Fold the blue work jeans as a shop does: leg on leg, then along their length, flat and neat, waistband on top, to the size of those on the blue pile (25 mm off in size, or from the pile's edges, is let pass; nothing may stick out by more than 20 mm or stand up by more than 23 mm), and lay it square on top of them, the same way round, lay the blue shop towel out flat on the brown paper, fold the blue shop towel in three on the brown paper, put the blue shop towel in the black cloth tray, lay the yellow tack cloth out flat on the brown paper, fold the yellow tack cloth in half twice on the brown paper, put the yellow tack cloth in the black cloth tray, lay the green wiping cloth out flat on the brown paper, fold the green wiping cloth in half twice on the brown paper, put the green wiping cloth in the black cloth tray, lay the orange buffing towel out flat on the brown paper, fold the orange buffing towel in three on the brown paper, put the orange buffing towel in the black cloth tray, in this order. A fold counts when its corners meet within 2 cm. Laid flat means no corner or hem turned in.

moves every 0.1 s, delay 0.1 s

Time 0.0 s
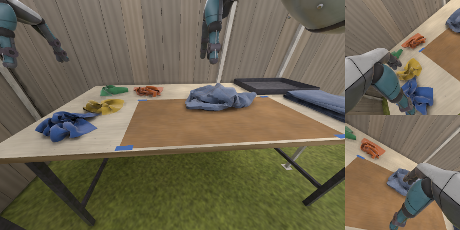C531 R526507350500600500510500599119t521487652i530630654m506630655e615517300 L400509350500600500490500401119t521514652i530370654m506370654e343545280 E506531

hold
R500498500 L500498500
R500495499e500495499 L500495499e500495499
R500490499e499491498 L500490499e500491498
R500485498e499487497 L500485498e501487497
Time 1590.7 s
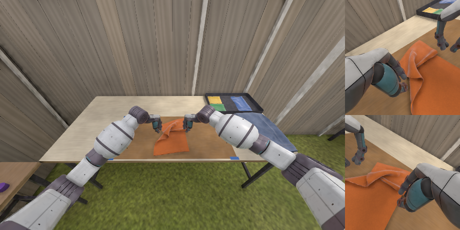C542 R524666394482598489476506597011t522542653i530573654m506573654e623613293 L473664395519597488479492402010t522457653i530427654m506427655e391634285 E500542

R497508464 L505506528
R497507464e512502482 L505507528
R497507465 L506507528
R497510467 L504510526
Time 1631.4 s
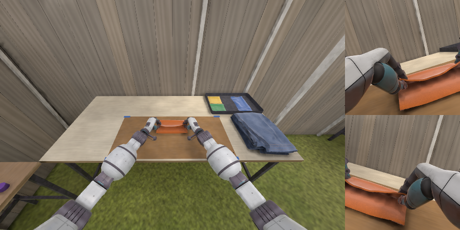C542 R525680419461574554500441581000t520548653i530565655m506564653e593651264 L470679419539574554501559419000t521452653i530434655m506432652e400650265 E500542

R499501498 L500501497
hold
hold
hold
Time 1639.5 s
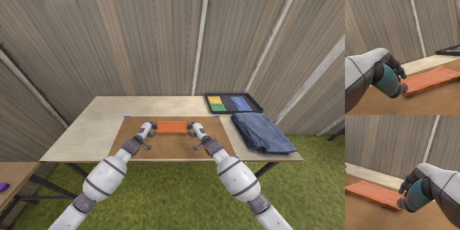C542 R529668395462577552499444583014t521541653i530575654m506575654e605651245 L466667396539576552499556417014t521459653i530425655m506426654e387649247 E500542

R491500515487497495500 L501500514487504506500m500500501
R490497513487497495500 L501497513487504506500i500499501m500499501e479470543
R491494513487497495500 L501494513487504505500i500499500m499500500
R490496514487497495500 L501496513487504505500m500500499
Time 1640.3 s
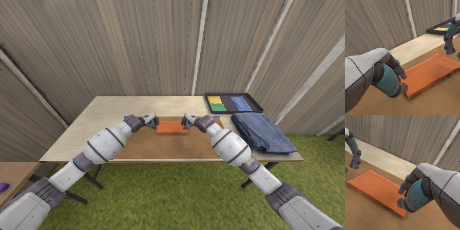C542 R521667406472595516486480597013t521541653i530574654m506574654e608636279 L468667406528595515483521404013t521458653i530425654m506425654e377628281 E500542

R488511517487497495500 L508512516487504505500
R488512516488497495500 L508512516487504505500
R489511515489498495500 L507511515489503505500
R493506510493499497500 L505506509493502503500
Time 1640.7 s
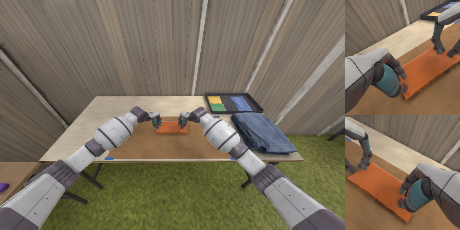C542 R516673412479598496480500598013t521541653i530574654m506574654e599631295 L471673412521598494476499403013t521458653i530425654m506425654e386622296 E500542

hold
hold
hold
hold
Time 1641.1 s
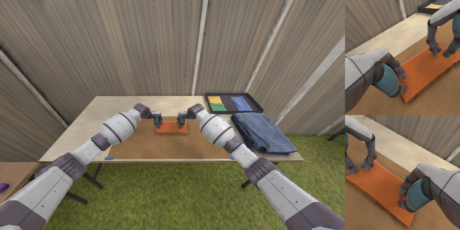C542 R514675414481598489479507598013t521541653i530574654m506574654e595629299 L472675414519597488474493404013t521458653i530425654m506425654e389621301 E500542

hold
R500502501 L500502502
R500501501
L500500500
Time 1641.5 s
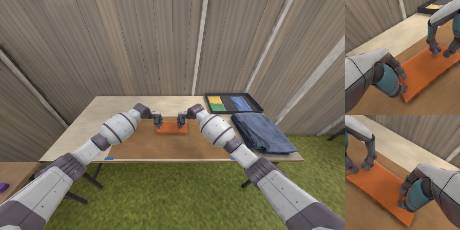C542 R514675414481598489479507598013t521541653i530574654m506574654e595629299 L472675414519597488475493404013t521458653i530425654m506425654e390621301 E500542

R500500500
hold
hold
R501503500 L500503501
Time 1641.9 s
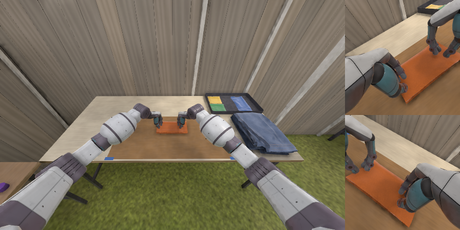C542 R514675415481598489479507598013t521541653i530574654m506574654e594629300 L472675414519597488475493404013t521458653i530425654m506425654e390621301 E500542

R501506500 L501506501
R501508500 L501508500
R501507501 L501507500
R501507501 L501507500
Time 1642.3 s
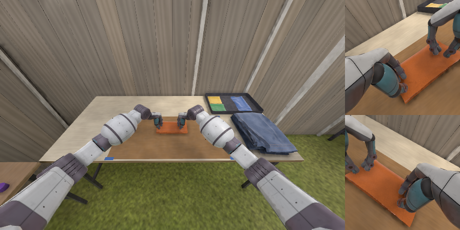C542 R514678415481598489479507598013t521541653i530574654m506574654e594630299 L472677415519597488475493404013t521458653i530425654m506425654e390622301 E500542

R501507500 L500507500
R500506500 L500507500
R500505500 L500506500
hold
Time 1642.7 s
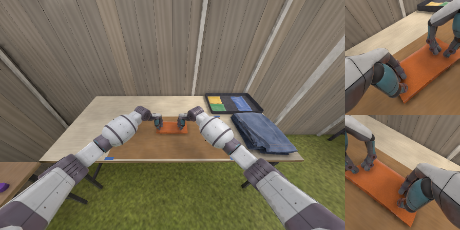C542 R515680415481598490479506598013t521541653i530574654m506574654e594630299 L473680415519597488474493404012t521458653i530425654m506426654e391623300 E500542

Rm500501500 Lm500500501
hold
L500502500
hold
R500501500m500501501
R499501495 L500501502500501500500m500499500
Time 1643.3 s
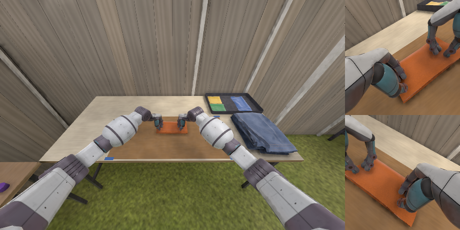C542 R515681415481598490479506598013t521541653i530574654m506574654e594630299 L472681415519598488475493404012t521458653i530425654m506426654e392623300 E500542

R498501490 L500501504500502500500m500499501
R498501487 L500501504500503500500m500498501
R499501487 L500500505500503500500
R499501487 L500500505500503500500m499496502
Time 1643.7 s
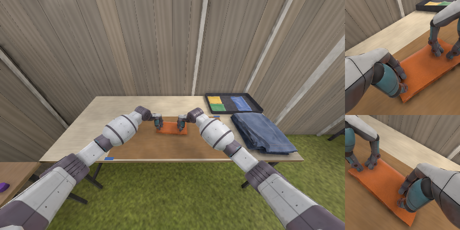C542 R514681411481598490479506598013t521541653i530574654m506575655e595632296 L472681416518598488472493404011t521458653i530426654m506428654e392622301 E500542

R498501488 L500500505500503500500
R497501487 L501501505500503500500m499496502
R497501487e506500494 L501501504500503500500
R497501487 L502501503500503500500m500496501
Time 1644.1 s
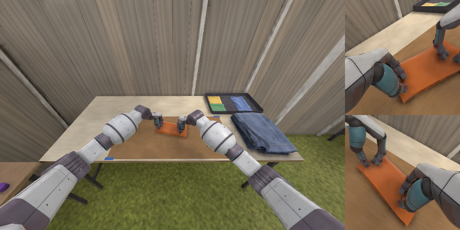C542 R513681406481598490479506598013t521541653i530574654m506575655e597633293 L472681418517598487468493406012t521458653i530426654m505427654e393621303 E500542

R497501488m500499500 L503500504500503500500
R496503487 L504502503500503500500m500496501
R496501488499501500500 L503501503500503500500m500496502
R495501488 L503501503
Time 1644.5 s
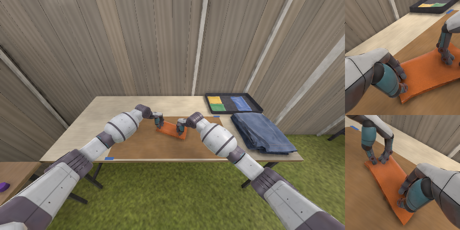C542 R512681401481598490480506598013t521541653i530574654m506575655e599634290 L473681419516598486463493407012t521458653i530426654m506426654e395621305 E500542

R495501488 L503500503500503500500
R495501487 L503501503500503500500m500496502
R496501488 L503501503500503499500
R498501493
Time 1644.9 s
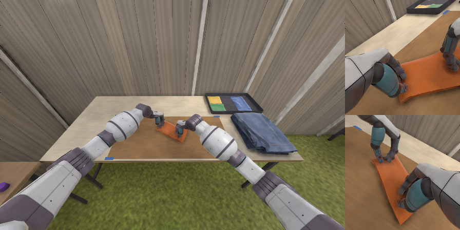C542 R510681395481598490480506598013t521541653i530574654m506575655e600636287 L475681420516598486460493409013t521458653i530426654m506425655e396620307 E500542

hold
R500501500 Lm500497501
hold
R499501499500501500500
R498501495 L502501501499501500500
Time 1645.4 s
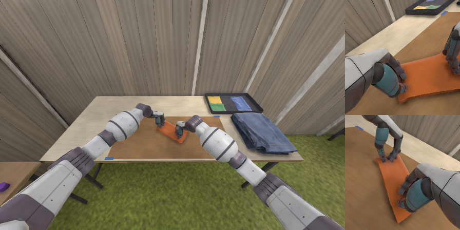C542 R509681393481598490481507598013t521541653i530574654m506575655e600636286 L475681421516598486458494409013t521458653i530426654m506425654e397620307 E500542

R495501491 L504501501499502500500
R494501490 L506501501500503500500
R493502489 L505501501500503500500
R493501489499501500500 L505501501500502500500
